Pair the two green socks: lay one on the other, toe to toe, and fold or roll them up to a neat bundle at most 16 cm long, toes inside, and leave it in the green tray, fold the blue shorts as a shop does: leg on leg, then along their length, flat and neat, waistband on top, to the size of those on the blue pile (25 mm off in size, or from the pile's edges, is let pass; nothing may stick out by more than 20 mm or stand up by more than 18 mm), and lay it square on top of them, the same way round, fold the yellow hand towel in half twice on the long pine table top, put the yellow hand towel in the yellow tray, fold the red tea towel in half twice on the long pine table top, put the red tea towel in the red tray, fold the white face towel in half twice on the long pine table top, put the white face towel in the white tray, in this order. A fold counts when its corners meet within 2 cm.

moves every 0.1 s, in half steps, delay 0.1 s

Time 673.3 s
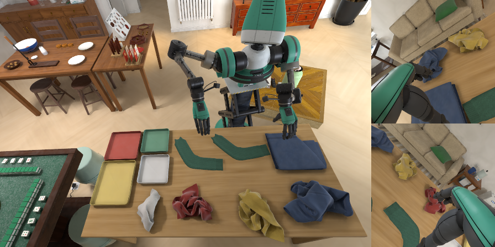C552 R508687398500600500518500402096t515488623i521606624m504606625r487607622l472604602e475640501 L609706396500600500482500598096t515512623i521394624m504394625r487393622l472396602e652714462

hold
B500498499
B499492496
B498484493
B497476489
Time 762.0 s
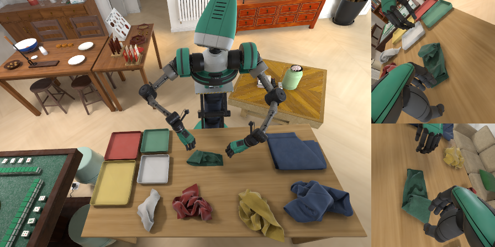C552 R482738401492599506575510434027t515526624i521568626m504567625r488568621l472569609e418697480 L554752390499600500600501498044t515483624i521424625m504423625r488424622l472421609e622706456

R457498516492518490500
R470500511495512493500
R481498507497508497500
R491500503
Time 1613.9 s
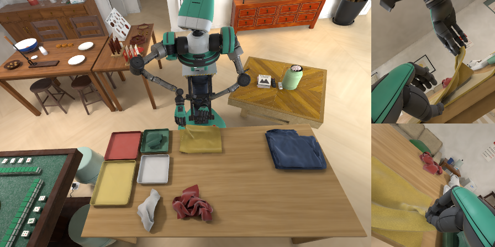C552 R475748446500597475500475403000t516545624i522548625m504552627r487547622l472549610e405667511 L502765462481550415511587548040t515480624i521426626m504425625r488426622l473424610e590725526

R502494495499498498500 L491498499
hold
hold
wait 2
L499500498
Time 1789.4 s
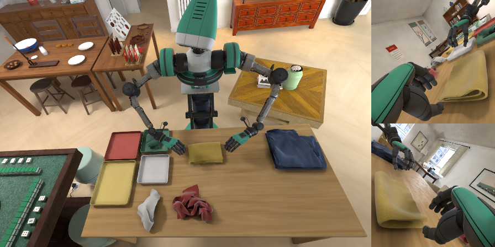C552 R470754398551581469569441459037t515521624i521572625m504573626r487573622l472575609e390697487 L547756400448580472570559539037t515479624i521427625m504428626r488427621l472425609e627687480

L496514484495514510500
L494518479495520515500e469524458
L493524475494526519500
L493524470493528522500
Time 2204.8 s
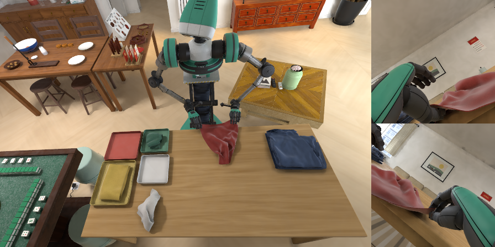C552 R502770455525567430522425437000t514553622i521565625m504565625r488563621l473565609e418730550 L561764453480540411508592539056t515489624i521418625m504417625r487417622l472415609e627707527

hold
hold
hold
L500498500
hold
hold
hold
L500500500
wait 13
L502498499
hold
hold
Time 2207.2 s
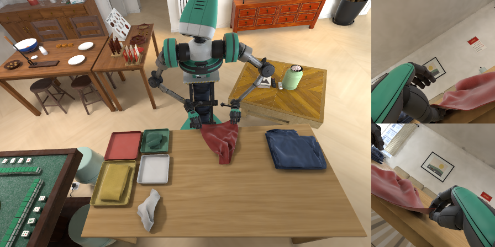C552 R502770455525567430522425437000t514553622i521565625m504565625r488563621l473565609e418730550 L561764453480540411508592539056t515489624i521418625m504417625r487417622l472415609e628707527

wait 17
L500498500
hold
hold
hold
hold
hold
hold
hold
hold
L502500499
hold
hold
hold
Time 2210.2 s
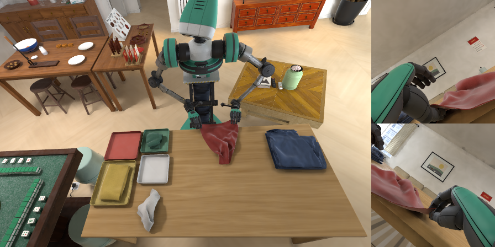C552 R502770455525567430522425437000t514553622i521565625m504565625r488563621l473565609e418730550 L561763453480540411508592539056t515489624i521418625m504417625r487417622l472415609e628706527

hold
hold
hold
hold
hold
hold
hold
hold
hold
L500498500
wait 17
L502498499
hold
L500500500500498500500
L500500500
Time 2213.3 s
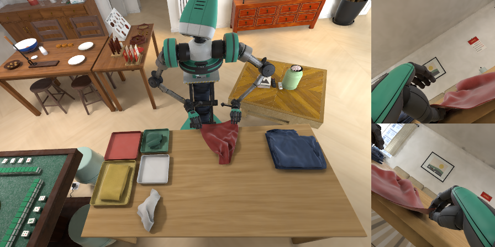C552 R502770455525567430522425437000t514553622i521565625m504565625r488563621l473565609e418730550 L562763453480540411508592539056t515489624i521418625m504417625r487417622l472415609e628706528

hold
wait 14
L501498502
hold
L502498499
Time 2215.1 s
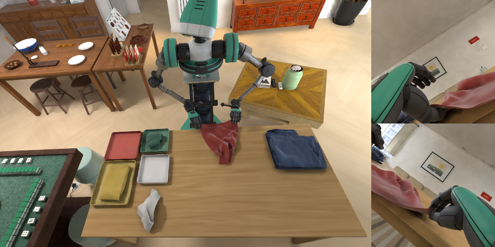C552 R502770455525567430522425437000t514553622i521565625m504565625r488563621l473565609e418730550 L562763453480540411508592540056t515489624i521418625m504417625r487417622l472415609e628706528

hold
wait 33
L502498499
hold
hold
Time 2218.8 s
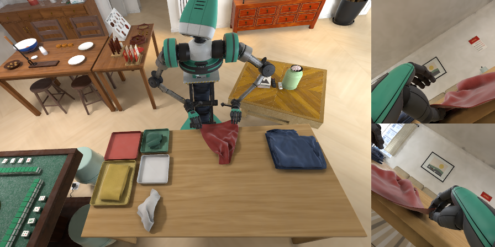C552 R502770455525567430522425437000t514553622i521565625m504565625r488563621l473565609e418730550 L562763453480540411508591540056t515489624i521418625m504417625r487417622l472415609e628706528

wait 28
L502498499
hold
hold
hold
hold
L500500500
hold
hold
hold
hold
hold
hold
hold
hold
hold
hold
hold
hold
L502498499
hold
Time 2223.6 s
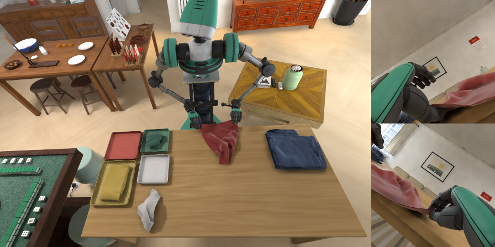C552 R502770455525567430522425437000t514553622i521565625m504565625r488563621l473565609e418730550 L562763452480540411508592540056t515489624i521418625m504417625r487417622l472415609e628706528

hold
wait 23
L502498499
hold
hold
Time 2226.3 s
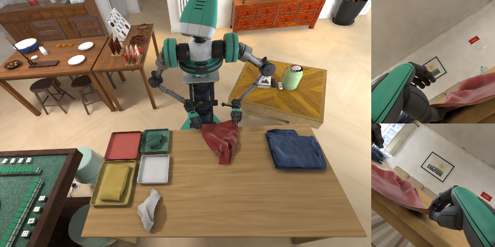C552 R502770455525567430522425437000t514553622i521565625m504565625r488563621l473565609e418730550 L563762452480540411508592540056t515489624i521418625m504417625r487417622l472415609e628705528

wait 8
L500500500500498500500
hold
hold
hold
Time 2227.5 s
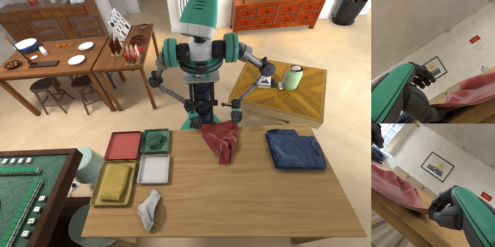C552 R502770455525567430522425437000t514553622i521565625m504565625r488563621l473565609e418730550 L563762452481540410508592540056t515489624i521418625m504417625r487417622l472415609e628705528

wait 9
L501498502
hold
L500500500
hold
hold
L500498500
hold
hold
hold
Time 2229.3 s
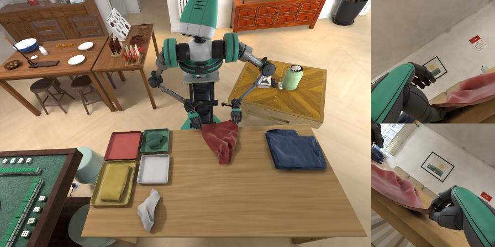C552 R502770455525567430522425437000t514553622i521565625m504565625r488563621l473565609e418730550 L563762452481540410508592540056t515489624i521418625m504417625r487417622l472415609e628705528

hold
L502500499
hold
hold
L500498500
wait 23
L502498499
hold
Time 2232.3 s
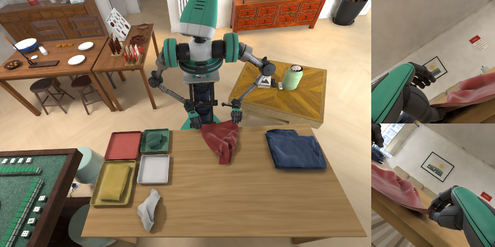C552 R502770455525567430522425437000t514553622i521565625m504565625r488563621l473565609e418730550 L563762452481540410508592540056t515489624i521418625m504417625r487417622l472415609e629705528

hold
hold
hold
hold
hold
L500500500
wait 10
L500498500
hold
hold
hold
hold
hold
hold
hold
L502498499
hold
hold
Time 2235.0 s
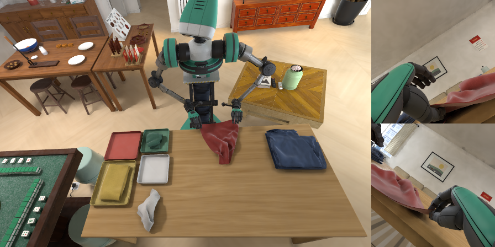C552 R502770455525567430522425437000t514553622i521565625m504565625r488563621l473565609e418730550 L564762452481540410508591540056t515489624i521418625m504417625r487417622l472415609e629705528

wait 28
L502500499
hold
hold
hold
hold
hold
hold
hold
hold
hold
L500498500
hold
hold
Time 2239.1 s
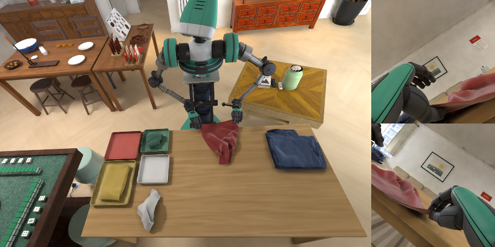C552 R502770455525567430522425437000t514553622i521565625m504565625r488563621l473565609e418730550 L564761452481540410508592540056t515489624i521418625m504417625r487417622l472415609e629704528

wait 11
L503498501
hold
L500500500
L500500500500498500500
L500500500
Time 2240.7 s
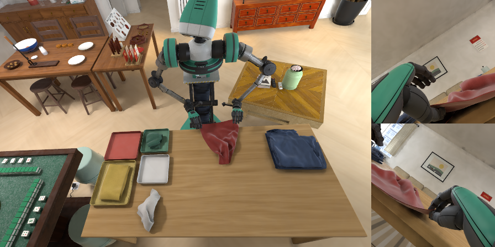C552 R502770455525567430522425437000t514553622i521565625m504565625r488563621l473565609e418730550 L564761452481540410508592540056t515489624i521418625m504417625r487417622l472415609e629704528

hold
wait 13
L500498500
hold
hold
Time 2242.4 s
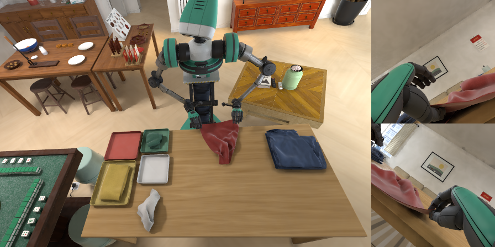C552 R502770455525567430522425437000t514553622i521565625m504565625r488563621l473565609e418730550 L564761452482540410507591540056t515489624i521418625m504417625r487417622l472415609e629704528

hold
hold
L502500499
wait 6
L500498500
hold
hold
L500500500
